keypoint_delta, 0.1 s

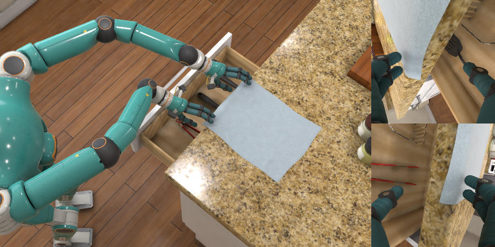R 43 1402 676, 79 56 -25, 53 -83 -17, 90, tips 0 -54 145, 12 53 147, -12 53 147. L 182 1402 827, 80 57 -17, -56 82 11, 91, tips 0 54 146, 12 -54 146, -12 -54 147. Camera 1591, -1 90 43, 100 1 0

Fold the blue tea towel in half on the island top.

R516499493503495500496505502t500502500i500495500m500495500 L518499495503494499495506500t500498500i500505500m500505500
